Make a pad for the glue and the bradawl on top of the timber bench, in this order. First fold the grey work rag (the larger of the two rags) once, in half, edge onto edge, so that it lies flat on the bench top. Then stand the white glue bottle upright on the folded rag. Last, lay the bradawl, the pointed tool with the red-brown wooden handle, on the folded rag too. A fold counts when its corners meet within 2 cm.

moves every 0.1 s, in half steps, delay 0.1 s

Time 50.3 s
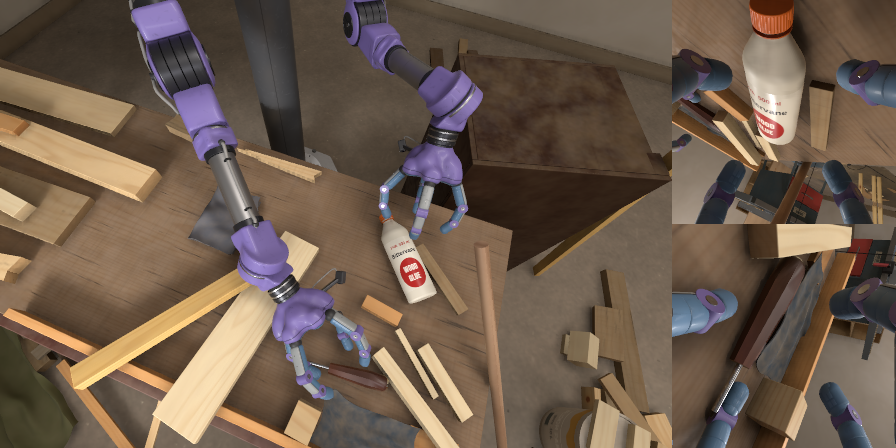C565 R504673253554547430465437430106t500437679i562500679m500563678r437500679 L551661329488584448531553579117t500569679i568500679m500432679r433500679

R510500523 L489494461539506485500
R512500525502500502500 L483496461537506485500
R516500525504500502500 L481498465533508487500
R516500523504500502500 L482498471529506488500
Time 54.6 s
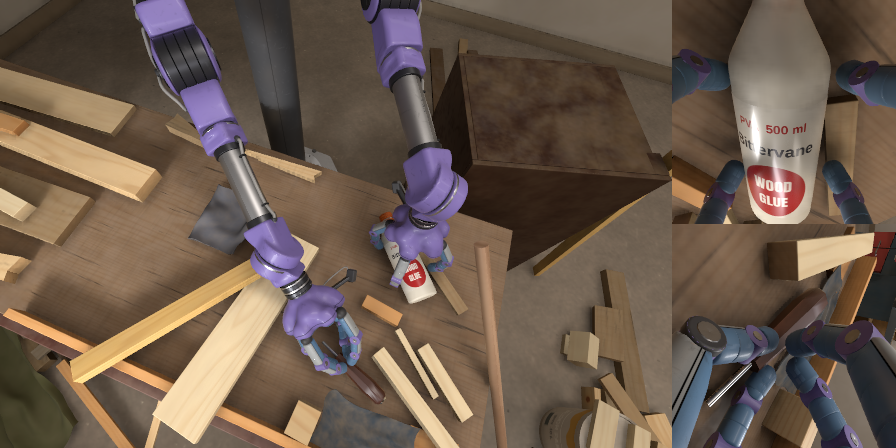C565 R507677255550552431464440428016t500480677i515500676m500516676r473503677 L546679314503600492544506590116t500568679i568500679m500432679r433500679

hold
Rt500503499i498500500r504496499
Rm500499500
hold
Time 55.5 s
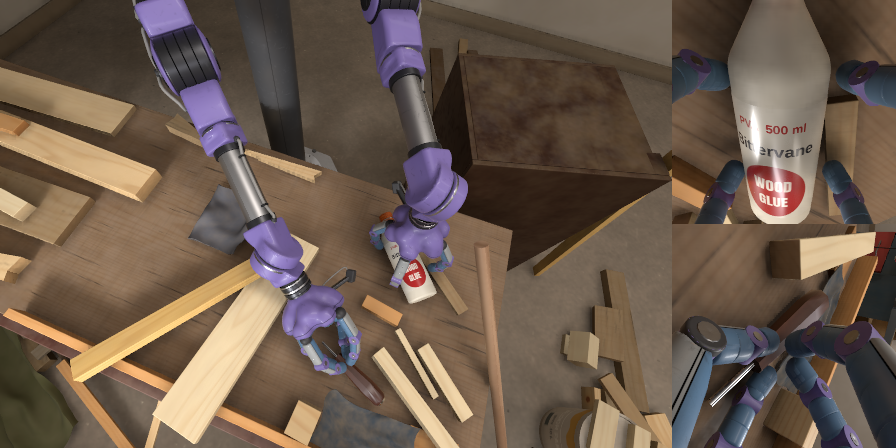C565 R507678255550552431465440428017t500481677i516500676m500517676r473504677 L546679314503600492544506590116t500568679i568500679m500432679r433500679

R495504514502500502500t500502500i497500499m500497499r504496499
R490502525504500504500t500503499i497500498m500496498r505496498 Lt500495500i495500500m500505500r505500500
R485502533506500503500t500502499i499500499m500498499 Lt500495500i501500500m500505500r505500500
R481502540506500505500t500500499i502500500m500501500r502496499 Lt500495500i502500500m500505500r505500500
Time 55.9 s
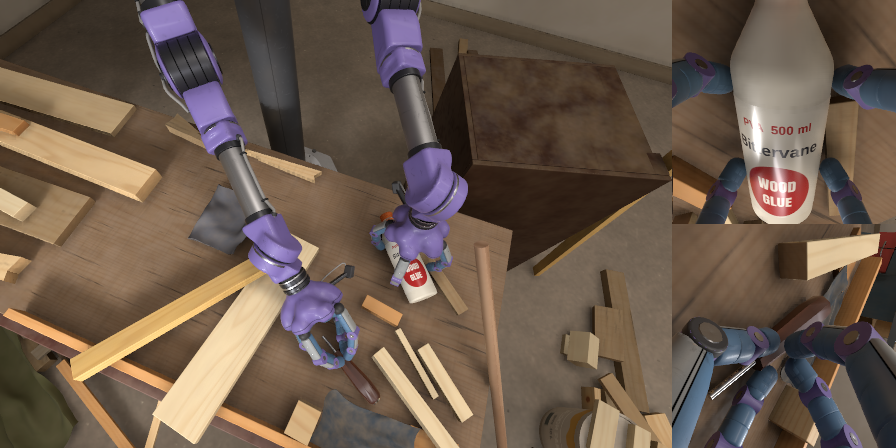C565 R505678259549555433466441427013t500482677i514500675m500514675r474504677 L546679314503600492544506590105t500562679i564500679m500437679r438500679

R477502542508500505500i501500501m500502501r501496500 Lt500495500m500501500r505500500
R478504544508500505500t500501500 Lt500495500r505500500
R479504540508500505500t500503500i497500500m500499500r503496499 Lt500495500r505500500
R483504536508500505500t500502499i499500499m500498499r505497498 Lt500495500r505500500
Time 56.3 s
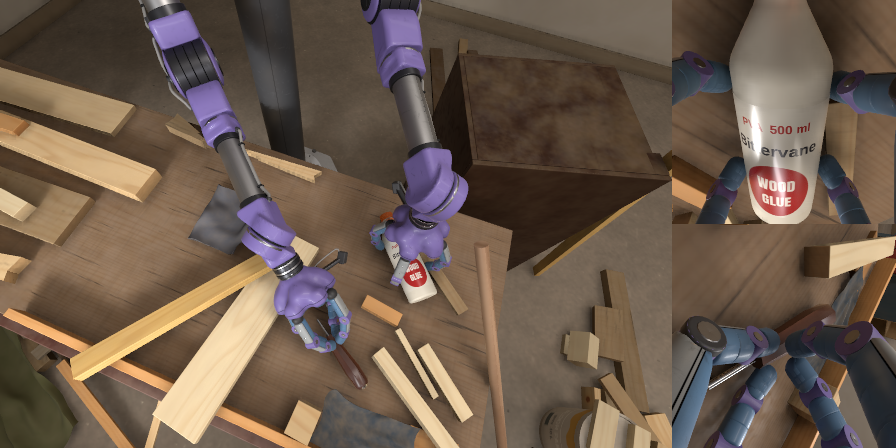C565 R500678268547561436468444424014t500482677i514500676m500516676r474503677 L546679314503600492544506590098t500555679i566500679m501438679r444500679

R490502521504500504500t500501500i499500500m500499500r503497499 Lt500499500i497500500m499504499r503500499
Rt500494503i509500504m500508504r501499503 Lt500491497i483500497m499518496r515500496
Rt500494503i509500504 Lt500482494i471500493m499531491r527499491
Lt500478492i467501491m498535489r532498488
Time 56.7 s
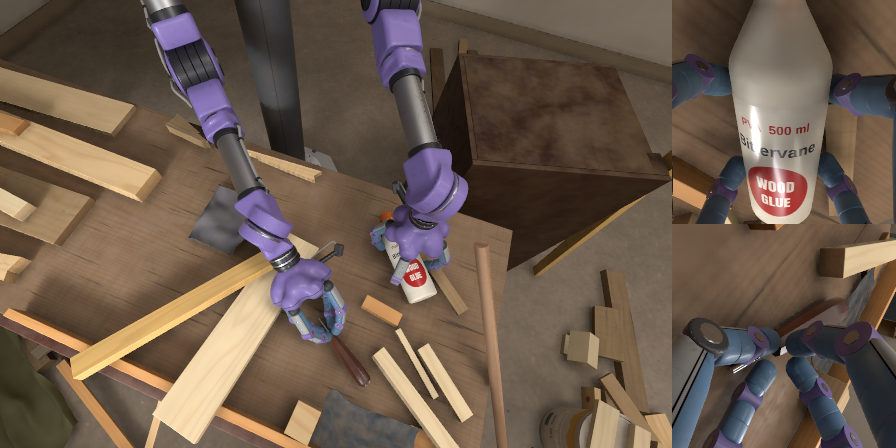C565 R499679270546563437469445423022t500479679i520500678m500520678r476500679 L546679314503600492544506590090t500552678i559497678m503442678r449503678

Li472505492m495531490r528496490
Rm500501500 Li475508493m492528491r526493490
Rt500506500i495500500m500495500r506500500 L500500500i475510493r525492491
R498504500502500502500 Li475511493m491528491r525491491
R496506498506500503500t500506500i494500500m500495500r506500500 Li475512493m490528491
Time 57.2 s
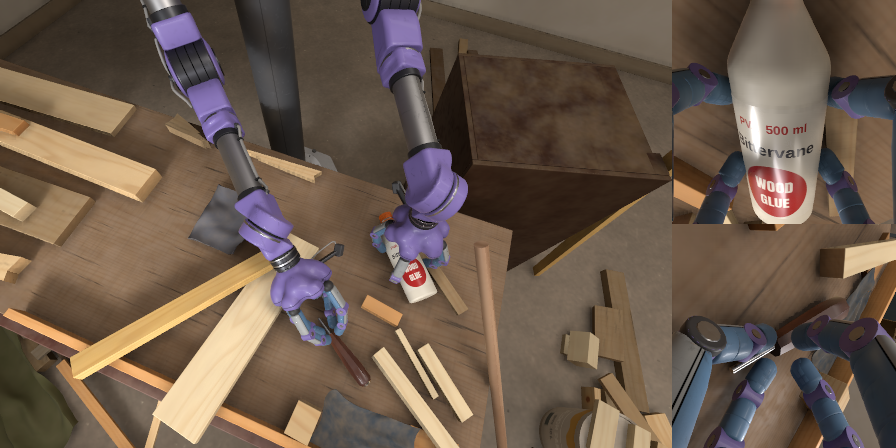C565 R499679270546563437469445422020t500481679i520500679m500520679r479500679 L546679314503600492544506590086t500551677i557495677m505445678r452504677

R494506499506500505500t500506499i494500499m500494499r506500499
R496504498504500504500t500506500i494500500m500494500r506500500 Li475513493m489528491r525489491
R496506498504500504500t500506500i494500500m500495500r506500500 Li475514492m488528491
R496504498504500504500t500506500i495500500m500495500r506499500 Li475515492r525488490
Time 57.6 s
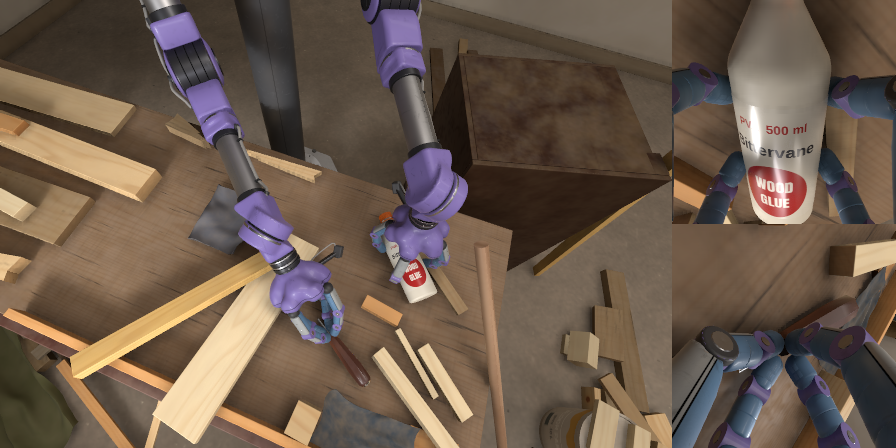C565 R498680270544567440471447420006t500488680i513500680m500513680r485501680 L546679314503600492544506590087t500551677i557495678m505445678r451504677

R498504500t500506499i493500499m500494499r508499498
Rt500504497i495499497m500495497r507498496 Li475517492m487528491r526487490
R500506500t500507495i490499494m500490494r511498493
Li475518492m486528491r526486490
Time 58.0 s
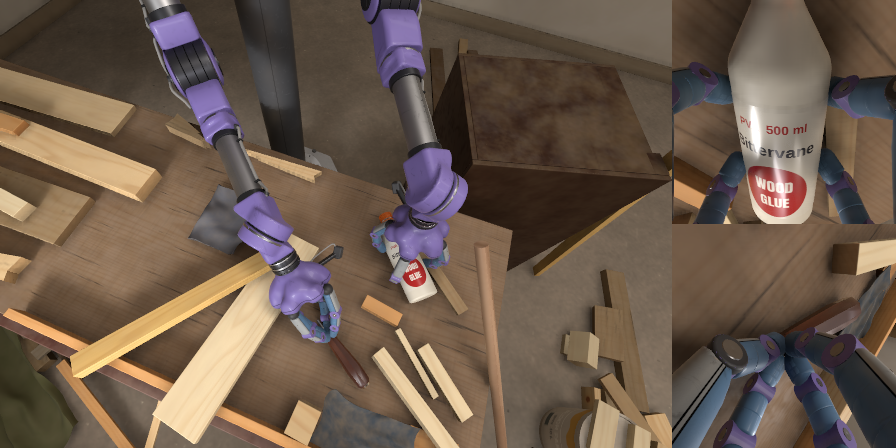C565 R497680270543568441471448420002t500490679i512501680m500512679r488502680 L546679314503600492543506590087t500551677i557496678m505445678r451504677

Rt500508497i489499495m500490495r511498495
Rt500507497 Lt500480493i475520492m485528491r526485490
hold
Ri489499494 Li476521492m484528491r526483490
hold
Lt500481494m483528491r527483489
hold
Lm481528490r526482489
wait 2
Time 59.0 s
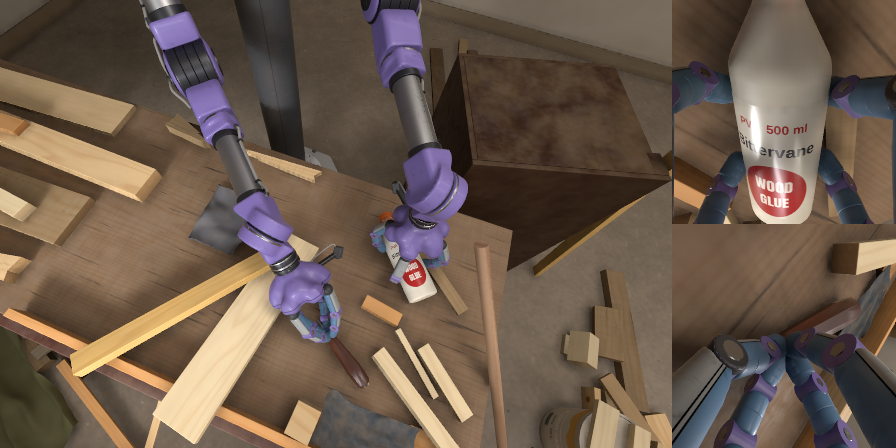C565 R497680270543568441471448420001t500491680i511501680m501512680r489502680 L546679314503600492543506590087t500551677i557496678m505445678r451503677

R501506510506500503500 Lm480528490r526480489
R500506520513502509500
R498506528515502511500
R498506528517502511500t500507496i488499493m499489494r510499494
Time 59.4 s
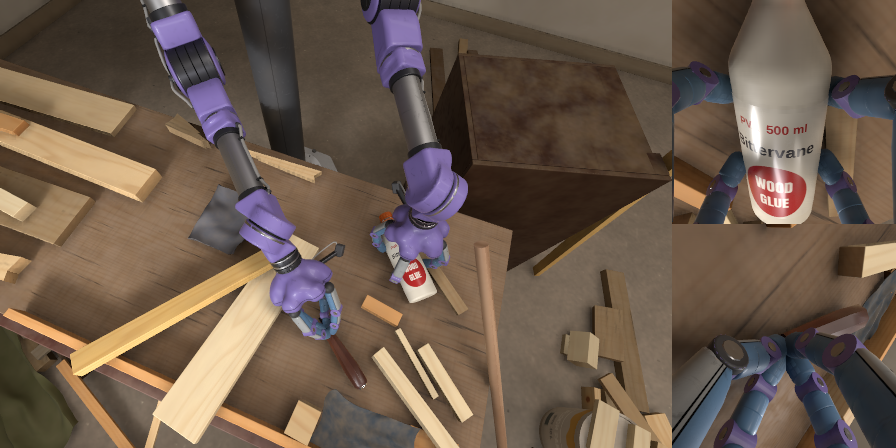C565 R497680273539573445473452417001t500492679i512501680m501512680r490501680 L546679314503600492543506590087t500551677i557496678m505445678r451503677

R498506528517502511500t500508496i487499493m499488494r511499494
R498508526515502511500t500508495i486499492m499486492r512499492
R498510518511500507500t500509495i485498491m499485492r514499492
R499510510t500510494i483498490m499484491r515499491 Li477521492m479528490
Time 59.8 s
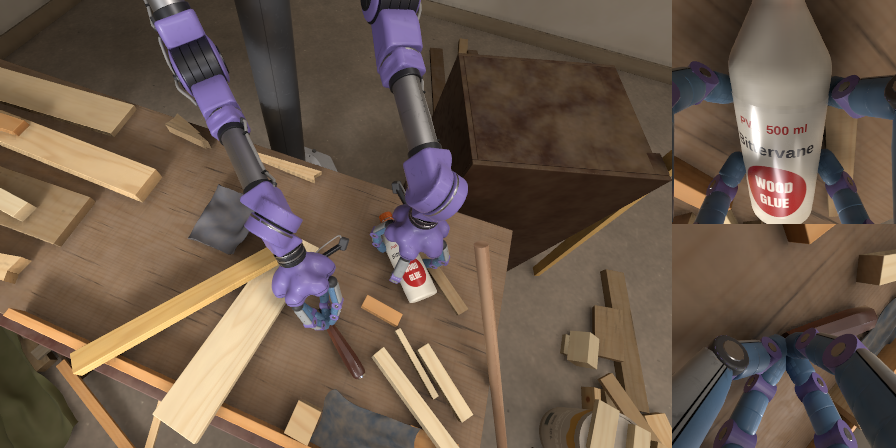C565 R497679278534580450474457413001t500492679i511502680m501512680r490501680 L546679314503600492543506590087t500551677i557496678m505445678r451503677

Rt500508496i487498493m499488493r511499494
Rt500506497i489499495m499490495r509499495
hold
Ri489498494
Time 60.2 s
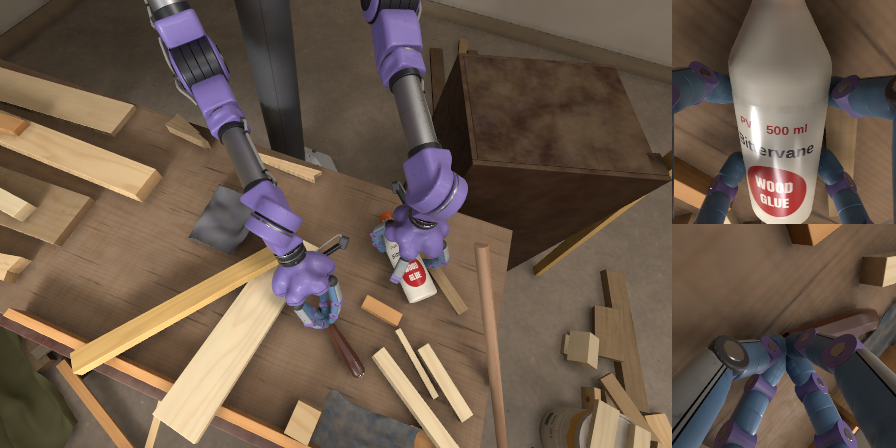C565 R497679278534580451474458413002t500491680i511502681m501513680r489502680 L546679314503600492543506590087t500551677i557496678m504445678r451503677

Rt500507496m499489494
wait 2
R500500502t500500499i496499497m499496497r503498497 L502488502
R502486500t500470506i523499503m499523503r476498503 L504472506
R504468496t500445503i551499502m500553503r447499503 L505452510
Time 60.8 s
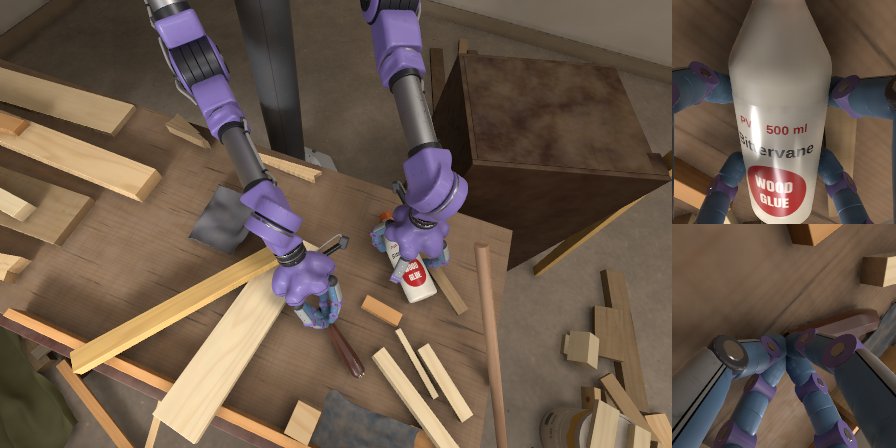C565 R496679278534581452475458413004t500489680i512501680m500513680r488501680 L546678314503600492544506590087t500551678i557496678m505445678r451503677

R503452494t500440499i561499499m500554500r440500499 L507434513
R502440498502498498500t500464495i543500496 L514422523
R502432502502494496500t500485495i522500496m500521496r479500496 L521414532
R503432512501484490500 L524410546500498504500
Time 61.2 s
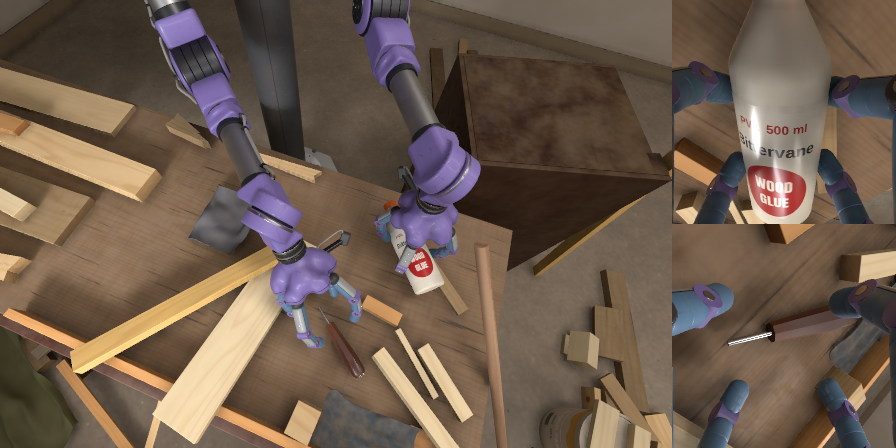C565 R497668277535581453475459412121t500426681i571500680m500567680r429500680 L549664319503600491544506590087t500551678i557496678m505445678r451503677

R504438522503474484500 L520414552499492508500
R500446530502468482500 L492460547494478525500
R499456538502464482500 L457512534488464543500
R498468548502460482500 L438544527488456553500
